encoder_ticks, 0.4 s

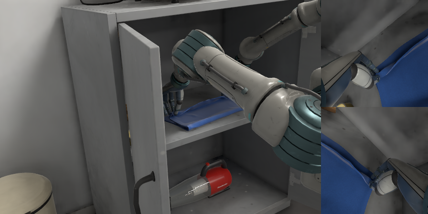R joints 127 21 8 72 -18 -23 8, 705 -297 36, 0 1 -100, 100 0 0, 4, tips 18 42 120, 21 64 123, 4 58 124, -13 61 121, -29 62 108. L joints 110 0 47 57 -67 -52 73, 711 -24 37, 1 0 -100, -100 1 -1, 4, tips 16 -39 121, 21 -58 122, 4 -58 123, -14 -59 121, -29 -60 108. Torso joints 376. Camera -177 673 492, 76 -54 -36, -60 -80 -7
3498,2286,2141,2870,1839,1787,2139,4,18,42,120,21,64,123,4,58,124,-13,61,121,-29,62,108,3303,2048,2579,2699,1284,1460,2882,4,16,-39,121,21,-58,122,4,-58,123,-14,-59,121,-29,-60,108,376

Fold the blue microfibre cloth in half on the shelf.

3499,2286,2141,2870,1839,1787,2139,39,15,20,122,21,75,123,4,75,123,-12,75,120,-28,75,107,3303,2048,2579,2699,1284,1460,2883,31,15,-25,122,21,-70,123,4,-71,123,-13,-70,119,-28,-72,108,376
